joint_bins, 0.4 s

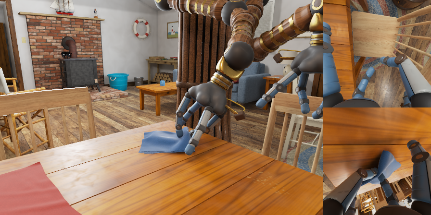R joints -53 77 110 63 -121 -59 87, 774 -107 792, 8 -53 -85, 10 -84 53, 0, tips 0 -7 179, 118 0 176, 0 12 179, -117 0 176. L joints -27 46 45 83 -34 -114 -18, 771 250 881, 0 0 -100, -99 -10 0, 30, tips 0 25 179, 146 0 157, 0 -25 179, -146 0 157. Torso joints 342. Camera 1446 -97 1051, -96 -12 -25, -12 99 0

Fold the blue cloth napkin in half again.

128 128 128 128 128 128 128 43 128 103 136 145 128 117 128 156 139 111 128 117 128 128 128 128 128 128 128 40 128 128 128 128 128 128 128 128 128 128 128 128 128
